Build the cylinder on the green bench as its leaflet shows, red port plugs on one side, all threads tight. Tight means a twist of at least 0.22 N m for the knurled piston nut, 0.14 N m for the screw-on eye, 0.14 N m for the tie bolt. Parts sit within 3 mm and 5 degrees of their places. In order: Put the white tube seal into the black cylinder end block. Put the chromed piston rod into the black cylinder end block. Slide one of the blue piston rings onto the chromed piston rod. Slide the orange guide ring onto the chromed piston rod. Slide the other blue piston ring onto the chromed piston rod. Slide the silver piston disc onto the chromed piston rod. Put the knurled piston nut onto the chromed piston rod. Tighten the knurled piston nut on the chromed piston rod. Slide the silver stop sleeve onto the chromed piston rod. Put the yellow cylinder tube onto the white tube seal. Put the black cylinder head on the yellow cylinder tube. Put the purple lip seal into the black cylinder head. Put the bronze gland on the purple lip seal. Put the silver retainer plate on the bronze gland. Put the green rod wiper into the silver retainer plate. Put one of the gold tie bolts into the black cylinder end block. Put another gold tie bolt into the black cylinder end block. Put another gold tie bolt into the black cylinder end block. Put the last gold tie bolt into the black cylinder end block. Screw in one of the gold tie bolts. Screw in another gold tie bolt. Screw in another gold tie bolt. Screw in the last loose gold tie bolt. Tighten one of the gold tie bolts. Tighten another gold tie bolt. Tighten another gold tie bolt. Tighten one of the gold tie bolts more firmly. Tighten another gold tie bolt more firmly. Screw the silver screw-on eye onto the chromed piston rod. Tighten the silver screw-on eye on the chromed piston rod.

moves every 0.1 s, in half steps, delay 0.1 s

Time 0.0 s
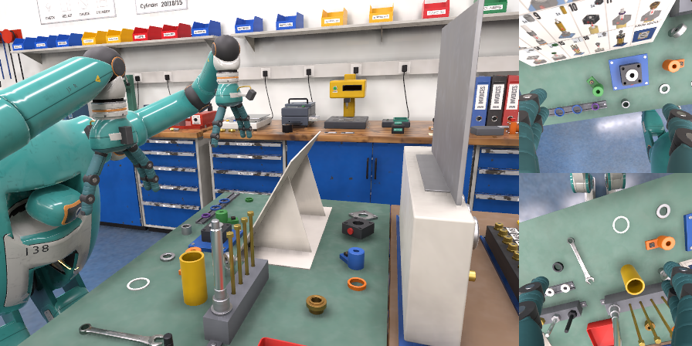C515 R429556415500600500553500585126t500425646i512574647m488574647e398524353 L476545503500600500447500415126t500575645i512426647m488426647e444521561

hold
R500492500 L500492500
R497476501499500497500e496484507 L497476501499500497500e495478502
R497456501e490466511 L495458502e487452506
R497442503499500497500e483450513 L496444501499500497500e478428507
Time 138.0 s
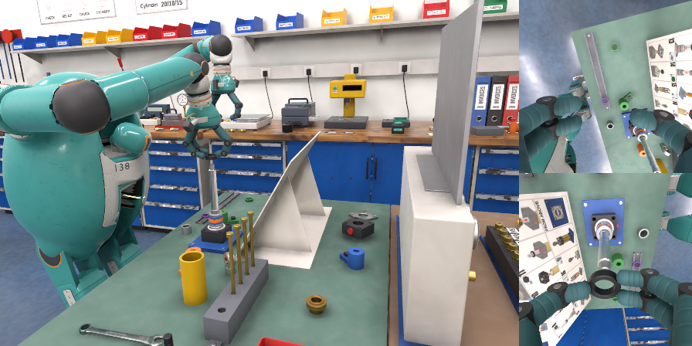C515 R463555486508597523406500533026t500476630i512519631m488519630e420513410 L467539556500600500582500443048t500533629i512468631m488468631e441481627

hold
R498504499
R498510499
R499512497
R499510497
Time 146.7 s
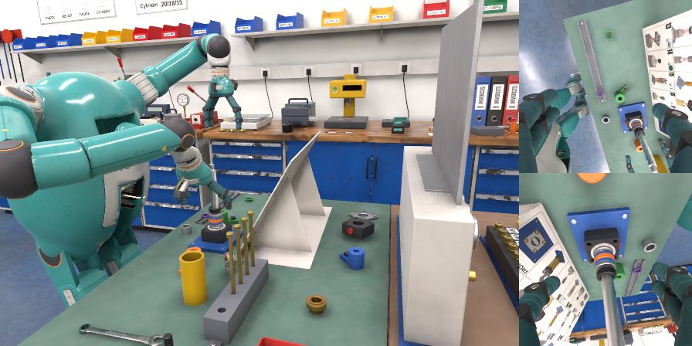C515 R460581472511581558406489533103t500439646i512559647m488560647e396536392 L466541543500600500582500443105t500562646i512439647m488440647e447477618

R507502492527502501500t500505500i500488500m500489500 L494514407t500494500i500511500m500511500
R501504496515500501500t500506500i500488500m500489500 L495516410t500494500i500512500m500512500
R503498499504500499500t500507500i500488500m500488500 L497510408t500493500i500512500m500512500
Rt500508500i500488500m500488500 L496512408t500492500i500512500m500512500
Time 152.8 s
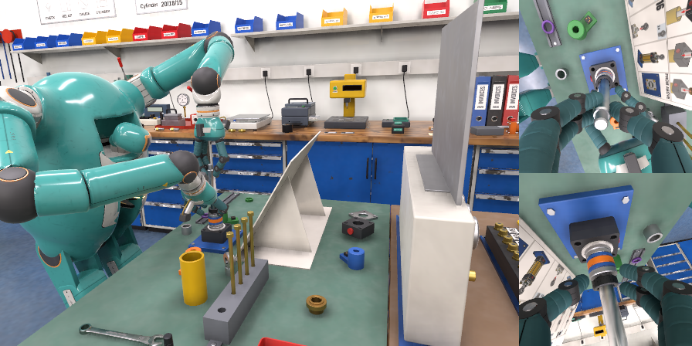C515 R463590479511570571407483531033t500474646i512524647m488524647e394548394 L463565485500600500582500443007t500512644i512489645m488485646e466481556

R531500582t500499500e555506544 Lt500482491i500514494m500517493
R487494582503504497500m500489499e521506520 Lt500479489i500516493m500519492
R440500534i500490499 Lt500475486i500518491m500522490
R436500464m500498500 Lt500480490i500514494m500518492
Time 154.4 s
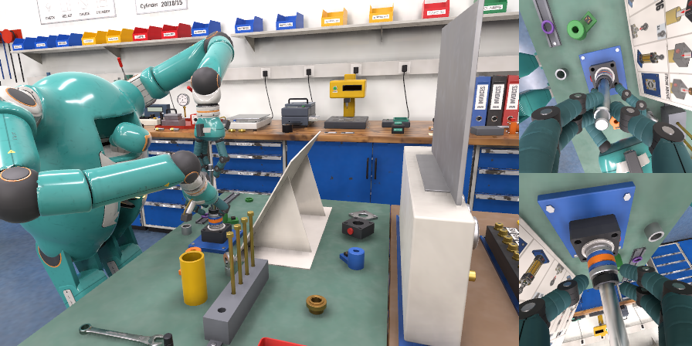C515 R463590479511569571407483531034t500473646i512524647m488524646e395548395 L463565485500600500582500443008t500512645i512490645m488485646e466481556

R531496578m500495500e552498539 Lt500479489i500513494m500519491
R486494573i500492499m500488499e518502515 Lt500476487i500515493m500521490
R440500528i500486498m500495499e473498480 Lt500474485i500517492m500523489
R439502462i500495499m500499500 Lt500479489i500513494m500519491
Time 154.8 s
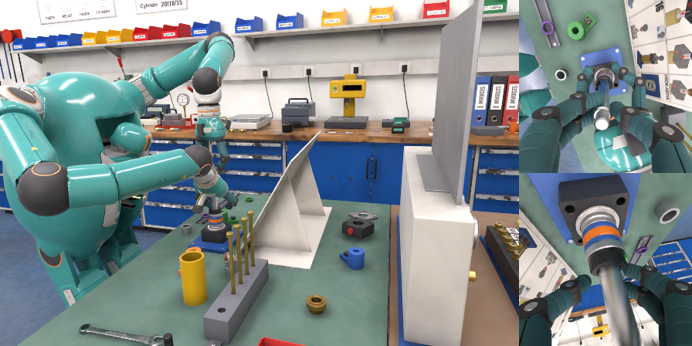C515 R464590491510570571406482531033t500475646i512526647m488524647e403548401 L464565486500600500582500443007t500512645i512490645m488485646e466481556

R473498419i500499500 Lt500481491i500511495m500518492
R520506429t500507498i500501500 Lt500480490i500512494m500520491
R560504472t500510498 Lt500481491i500512495m500519492
R562502536t500503499 Li500511495m500518492
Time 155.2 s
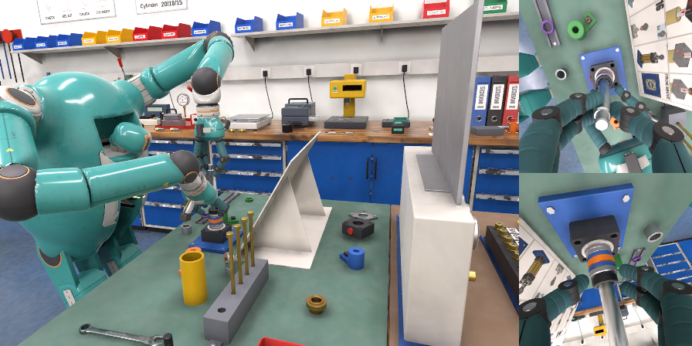C515 R463590479511569571407483531033t500474646i512523647m488524647e394547394 L463565485500600500582500443008t500512645i512490645m488485646e466481556

R531502576m500496499e554504541
R489498570t500499500m500488498e519500513 Lt500478488i500513494m500520491
R447500520i500486498m500494499 Lt500475486i500516493m500522489
R444502472i500495499m500499500 Lt500476487i500515493
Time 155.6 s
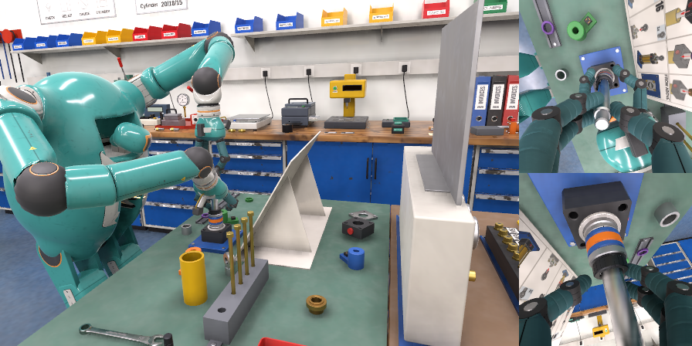C515 R465590490510570571406482531033t500475645i512527647m488524646e402548400 L464565486500600500582500443007t500513645i512490645m488485646e466481556

R477500450 Lt500481491i500511495m500518492
R519504458t500508498i500501500 Lt500479489i500513494m500521490
R552502484t500510498 Li500512495m500520491
R549500519t500504499 Lt500481491i500511496m500519492
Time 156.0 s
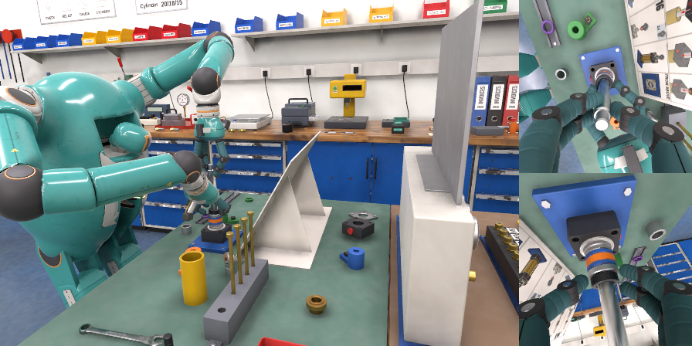C515 R463590482511570571407483531034t500473645i512524646m488525647e396547396 L463565485500600500582500443007t500513645i512490645m488485646e466481556

R524498542t500501500 Lt500480490i500512495m500520491
R484496541t500499501i500491500m500493499e505496504 Lt500477488i500514494m500522490
R447498518i500487499m500497500e475492479 Lt500474485i500516492m500524488
R451500481i500494499m500499500e462494470 Lt500479489i500512494m500520490
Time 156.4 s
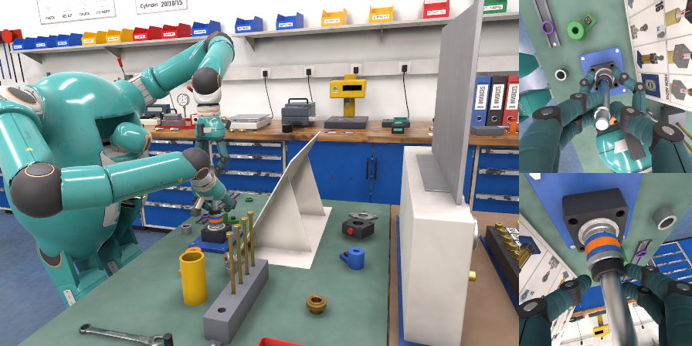C515 R464590488511570571407483531034t500475645i512527647m488524647e401548400 L464565486500600500582500443007t500513645i512490646m488486646e466481556

R479502457i500499500e469496475 Lt500481491i500510496m500519492
R518504460t500509498i500501500e498498495 Lt500479489i500513494m500521490
R552502484t500511498e529502520 Li500512494
R549496519t500505499 Lt500481491i500510496m500519492
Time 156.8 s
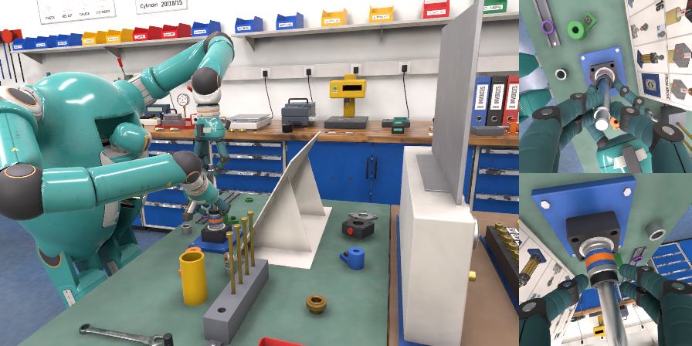C515 R463590482511570571407482531033t500474646i512524647m488524647e396547395 L463565485500600500582500443007t500512645i512490645m488485646e466482556

R526498541t500500499 Lt500480490i500511495m500520491
R501496534t500498500i500491499m500493498 Lt500477488i500514494m500522490
R479498512i500487498m500497499 Lt500474485i500516492m500524488
R479500499i500489498m500499500 Lt500473484i500517492m500525487
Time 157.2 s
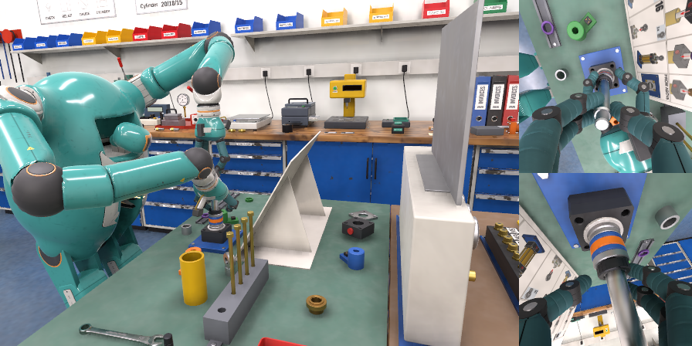C515 R466590488510570571407482531034t500475645i512529647m488524646e402548400 L464565486500600500582500443007t500513645i512491645m488486646e466481556

R491500497m500501500 Lt500478488i500513494m500522489
R498500499i500499499 Lt500482491i500510496m500519491
hold
R497500501i500501500
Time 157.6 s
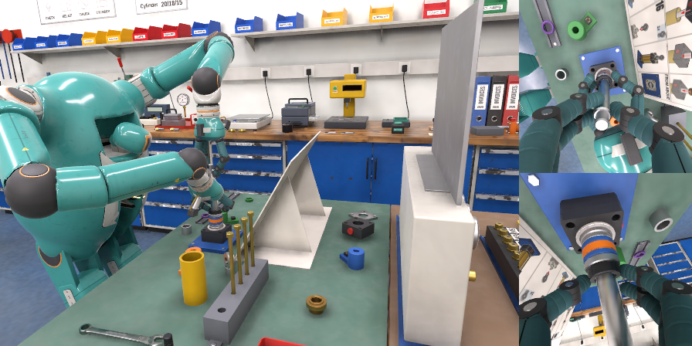C515 R464590487511570571407483531032t500475645i512523646m488524646e400548398 L464565485500600500582500443007t500513645i512491645m488485646e466481556

R483500507
R470500507
R474500483
R486500459t500506499i500501500
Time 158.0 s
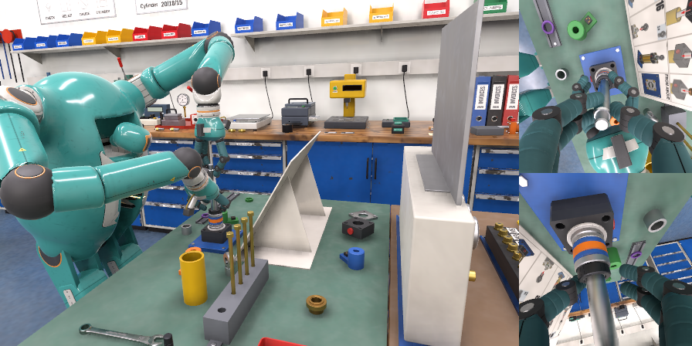C515 R461590488512569571407483531039t500468647i512524646m488524646e398548397 L463565485500600500582500443007t500512645i512490646m488485646e466481556

R520500460t500510498e498492495 Lt500480490i500511495m500521490
R549500479t500511498e528494516 Lt500477488i500514494m500523489
R547500516t500503499e539500528 Lt500481491i500510496m500520491
R523502544e531504525 Lt500480490i500511495m500520490
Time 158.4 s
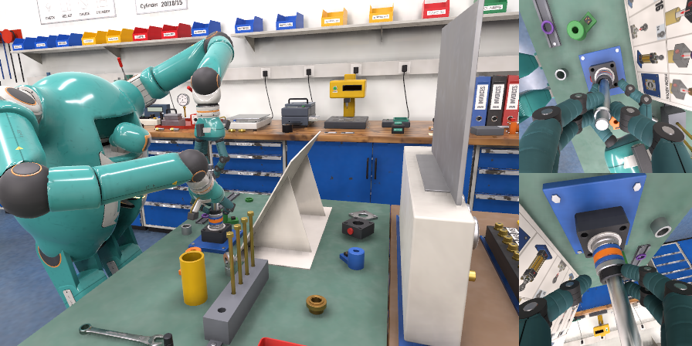C515 R466590482510570571407482530037t500476645i512529647m488531647e398546397 L464565485501600500582499443007t500513645i512491645m488486646e466481556

R483500545t500498501i500492500m500492499e504504506 Lt500477488i500513494m500523489
R448502522i500487499e475500481 Lt500474486i500515493m500525488
R449502483i500493499m500499500 Lt500475486m500524488
R476504458i500498499 Lt500481491i500510496m500520491
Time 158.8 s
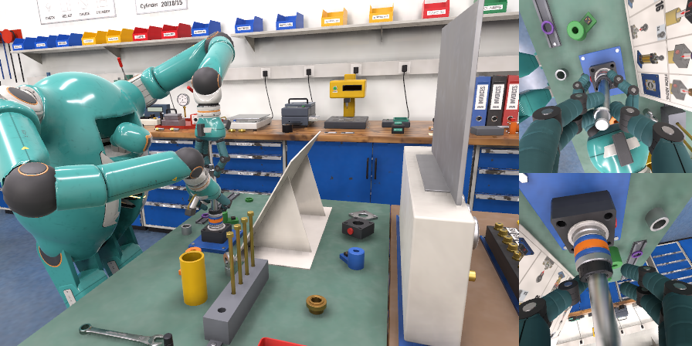C515 R461589489511569571406483531037t500470647i512524647m488524646e399547398 L464565485500600500582500443007t500512645i512491645m488485646e466481556

R519508456t500507498i500501500 Lt500479489i500511495m500522489
R550506477 Lt500476487i500513494m500524488
R550498515 Lt500477487i500512494
R526496543t500501500 Lt500476487i500513494
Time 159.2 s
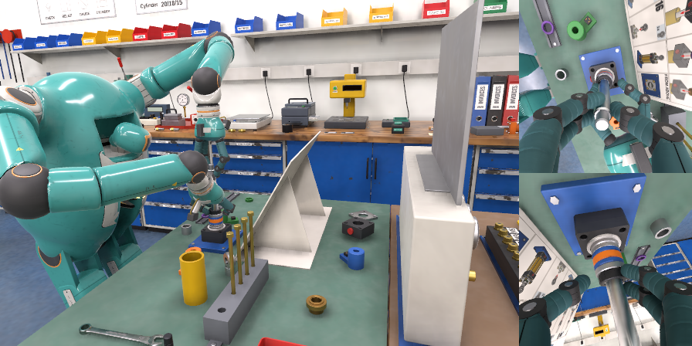C515 R465591481509570571406482530038t500474645i512528646m488530647e398547397 L464565486501600500582500443007t500513645i512491645m488485645e466481556

R487494551m500492499 Lt500473485i500515493m500526487
R460494543m500492499e485498489 Lm500527486
R458504494i500495500m500497499 Lt500476487i500509496
R479502457i500498500m500499500 L499498497t500481491i500504498m500523489
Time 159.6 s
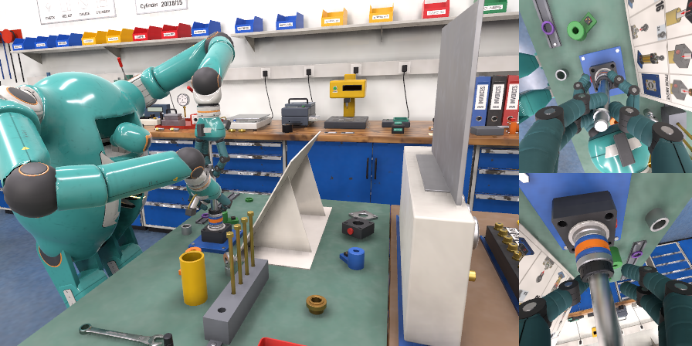C515 R461590489511569571406483531036t500472646i512525646m488524647e400547398 L464565486500600500582500443005t500512644i512494644m488484646e466481556

R517508451m500501500 Lt500480490i500504498m500524489
R550510472 Lt500478488i500507497m500526487
R548502514 Lt500476487i500508496m500527486
R524498540 Lt500475486i500509496m500528486
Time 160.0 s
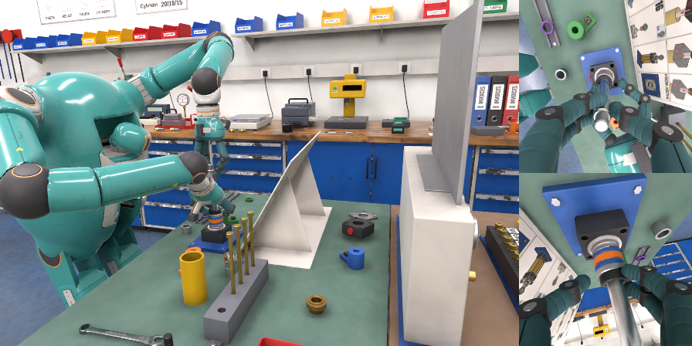C515 R465591481509570571406482530039t500474646i512529646m488531647e398547397 L464565485501600500582500443005t500512645i512495644m488484646e466481556

R488496549m500491499e509498505 Lt500473485i500510496m500529485
R458492543m500491499 Li500509496
R459500503m500496500 Li500506497m500532483
R477502461m500499500
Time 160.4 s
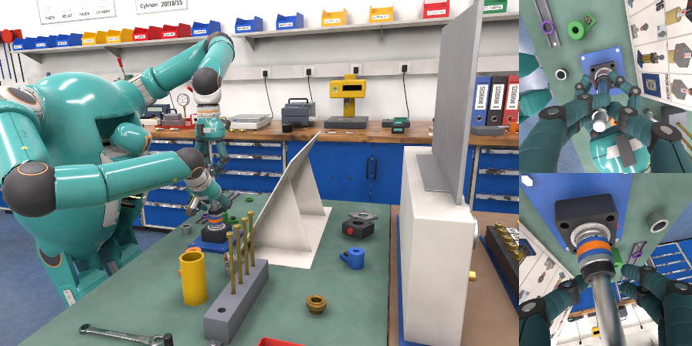C515 R462590488511570571406483531038t500469647i512525646m488523647e399547397 L464565486500600500582500443003t500510644i512498644m488483646e466482556

R517504455m500501500
R550506466 Li500504498m500534482
R547500512
R527498539
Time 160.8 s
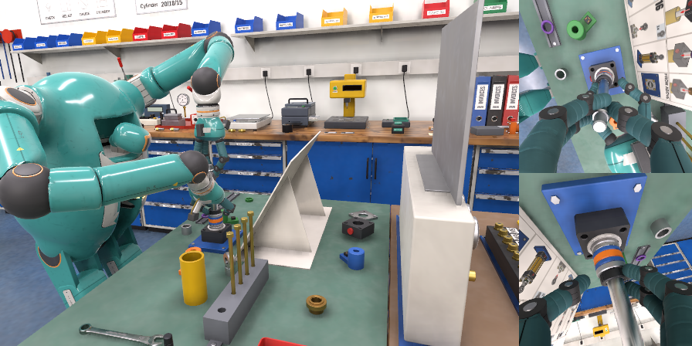C515 R465591481509570571406482530039t500474646i512529647m488532648e399547397 L464565485501600500582500443002t500510644i512498643m488483646e466482556

R505494542m500490498e515496511
R491492533503504497500m500490498
R492496518498500499500 Li500501500m500535481
R494500498495494502500i500493500m500499500
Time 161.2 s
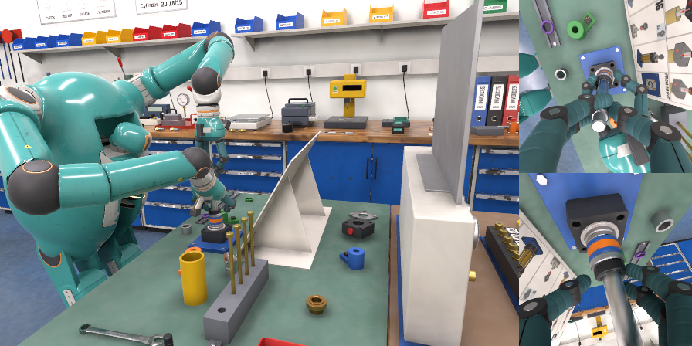C515 R465590487509570571406482530034t500475646i512528647m488523646e401546399 L464565485500600500582500443001t500510644i512500643m488482646e466481556

R498498493494490504500m500502501
R500500494492486506500i500495500
R499500496490486503500i500495499 Li500499500m500535480
R499498496493490502500
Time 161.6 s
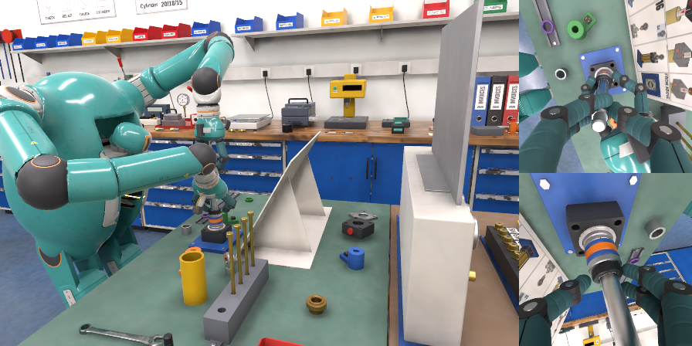C515 R464590486501574567404481522033t500475646i512526648m488524647e404545400 L464565485500600500582500443001t500510644i512500643m488483646e466481556

R499498497495494502500i500495498
Ri500495498
R501502498i500495498
R501502498500498500500
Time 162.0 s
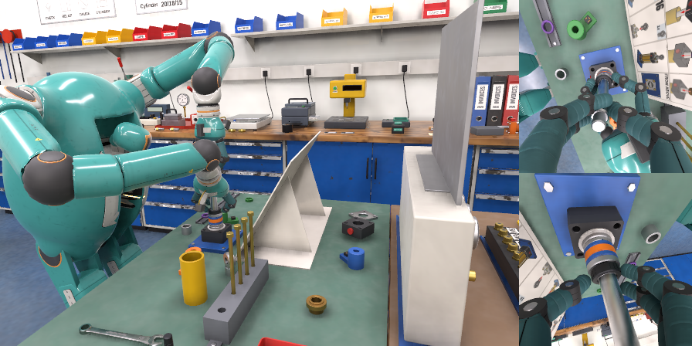C515 R464590485497576565404480519033t500475646i512524647m488524647e406543402 L464565485500600500582500443001t500510644i512499643m488482646e466481556

R501500498 Li500498501m500536479
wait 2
Rt500504500i500498500m500495500 L500500500
Rt500505500i500499500m500494500 L500504500
Rt500505500i500499500
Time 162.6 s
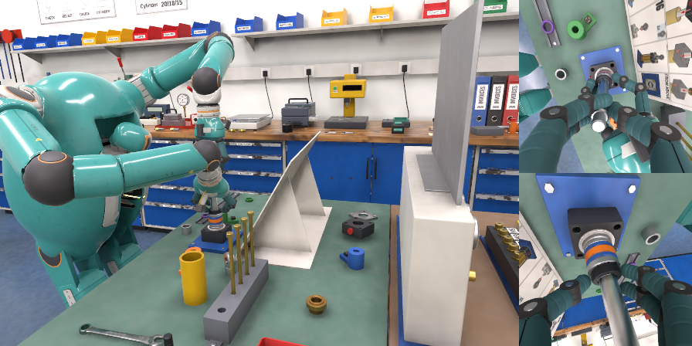C515 R464590485497576565404480518032t500475646i512524647m488524647e406543402 L464565485500600500582500443001t500510644i512499643m488482646e466481556

Rt500501500i500499500m500494500 L500506500i500497502
Rt500499500m500494500 L498508499
Rm500494500 L497510501m500535480
Rm500494500
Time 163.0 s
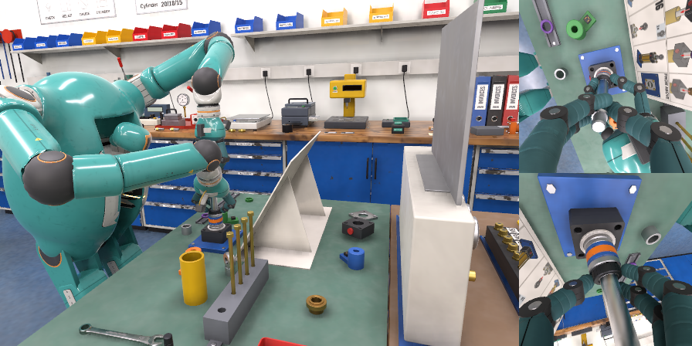C515 R464590485497576565404480518026t500478646i512525647m488517647e406543402 L464565485500600500582499443001t500509644i512500643m488483646e466482556

Rt500512496i500490497m500491496
Rt500524490i500481494m500483492
Rt500532484i500474490m500477487 Li500496502m500536479
Rt500524488i500479492m500479489
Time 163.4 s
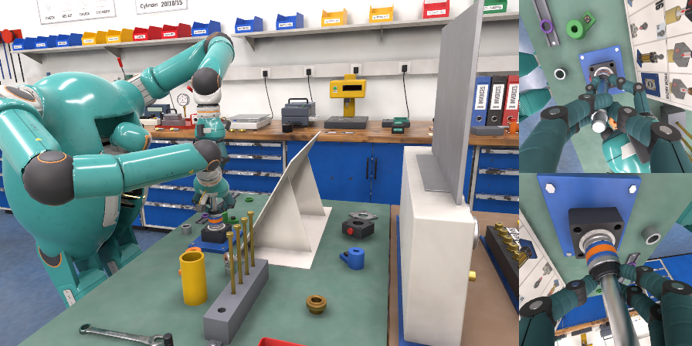C515 R464590485497576565404481518017t500484643i512522646m488513647e406543402 L464565485500600499582499443001t500509644i512500643m488482646e466482556

R497502501499500502500t500522489i500478491m500477488 Li500495503m500537478
R498504499499502502500t500522489i500476491m500477488
R496504499499510502500
R497506497499518502500i500478492 Lm500536479
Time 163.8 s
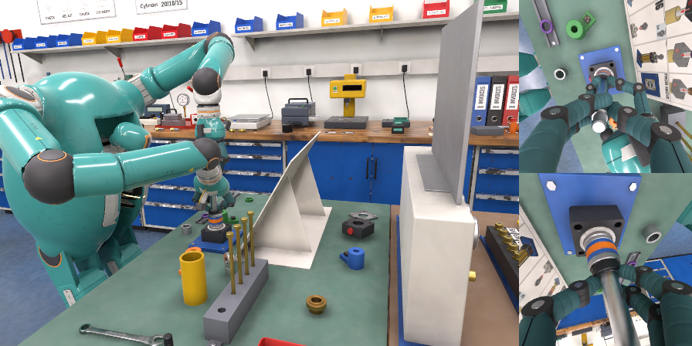C515 R464589485498576565404481520012t500487642i512521645m488511646e407543402 L464565485500600499582499443001t500510644i512500643m488483646e466482556

R497508497501522503500
R498510495501522503500t500523488m500481490
R496510494499522502500
R496510494499524502500
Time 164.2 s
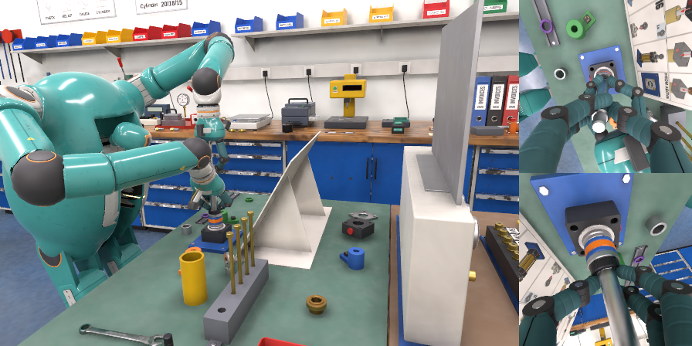C515 R464589486507576565407481532010t500487642i512520644m488509645e403542399 L464565485500600499582499443001t500509644i512500643m488483646e466482556

R496510492499524502500 Li500494503m500536478
R496512492499524502500e484494486
R497512490499524502500e484494486 L499510502
R495512490499522502500e484498486
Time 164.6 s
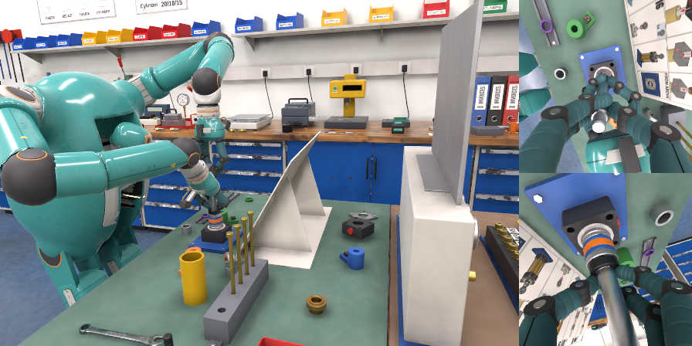C515 R464588486519576562415481550008t500487643i512518644m488505644e401541397 L463565485500600499582499443001t500509644i512499644m488482646e466482556

R495512490499524502500 Li500493503m500537477
R493512489499524502500
R494512487499524502500 Lm500536478
R492512487497526501500
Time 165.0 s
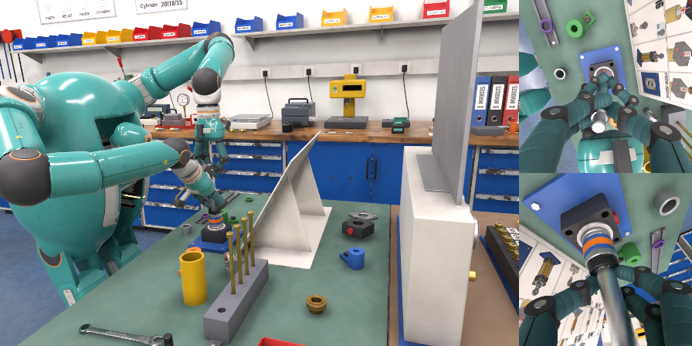C515 R464588486529575559424480562006t500488643i512518643m488503643e399541395 L463565485500600499582499443001t500509644i512499644m488482646e466482556

R492512487497526503500
R492512487499524504500
hold
hold
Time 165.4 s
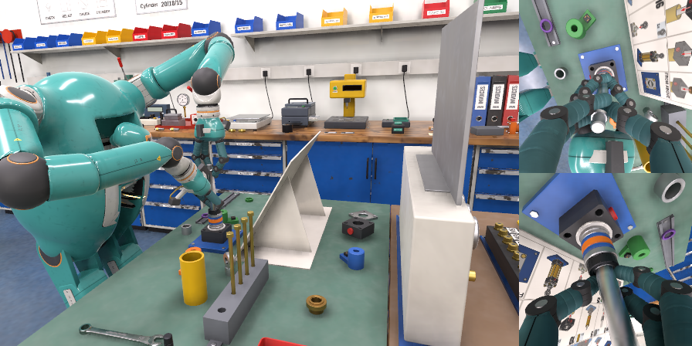C515 R464588486538575554435480573003t500488643i512517643m488500641e398542394 L463565485500600499582499443001t500509644i512499644m488482646e466482556

R493512485497504503500
hold
hold
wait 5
R501500498500500500500
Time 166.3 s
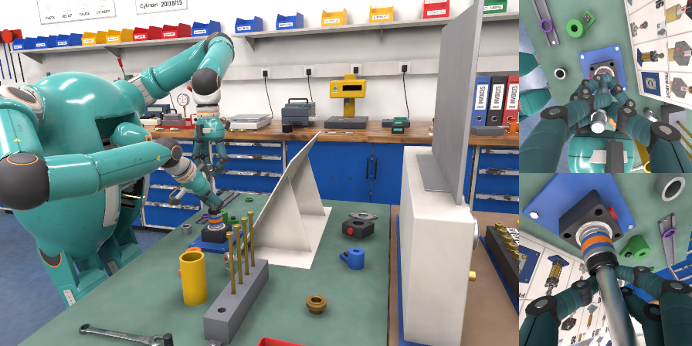C515 R464588486538575554436479574003t500489643i512517643m488500641e397542394 L463565485500600499582499443001t500509644i512499644m488482646e466482556

hold
hold
R498502495
R500500500500500500500
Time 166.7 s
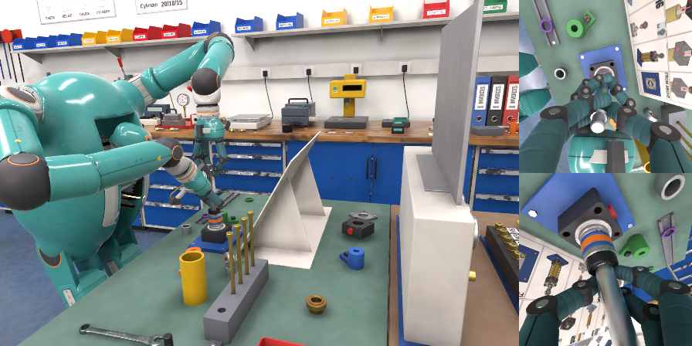C515 R465588487538575555435479573000t500490642i512516643m488499640e398542395 L463565485500600499582499443001t500509644i512499644m488482646e466482556

Rt500522487i500480493m500490495
hold
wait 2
R500500500500500500500
hold
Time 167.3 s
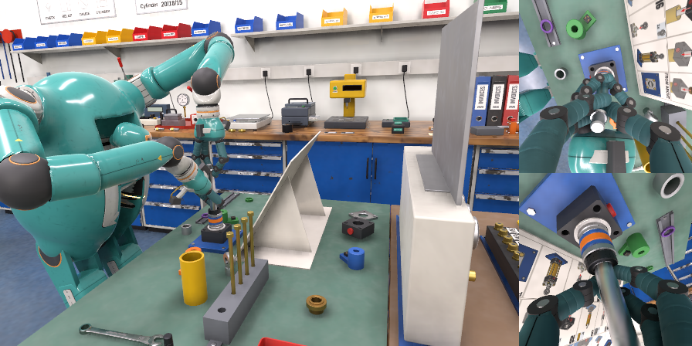C515 R465588487537575555435479573000t500491642i512515644m488497640e398542395 L463565485500600499582499443001t500509644i512498644m488482646e466482556

hold
Rt500521488i500481492m500491496 Lt500477487i500495503m500536479
R496504494498502499500t500513494i500488496m500494498 L500508500t500486493i500497502m500524490
R490512486496504501500t500502499i500498499m500499499 L503506499t500497499i500499500m500505499
R486518480495504502500t500499500i500501500m500501500 L503504499t500501500m500499500
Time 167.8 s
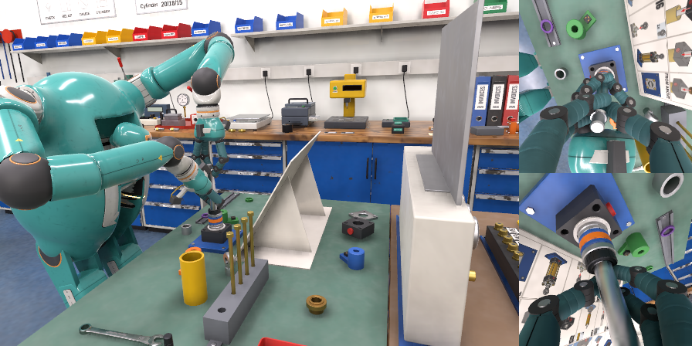C515 R465587487537575555435479573000t500492642i512514644m488497641e398542395 L463565485500600499582499443002t500509644i512498644m488481646e466482556

R486518480495502502500t500498499i500502499m500502499 L502504501t500502500i500497500m500498500
R486518485t500497499i500503500m500503500 Lt500504500i500495501m500498500
Rt500494500i500506501m500510501 Lt500508500i500490501m500496499
Rt500481502i500518502m500528504 Lt500514501i500481502m500488500
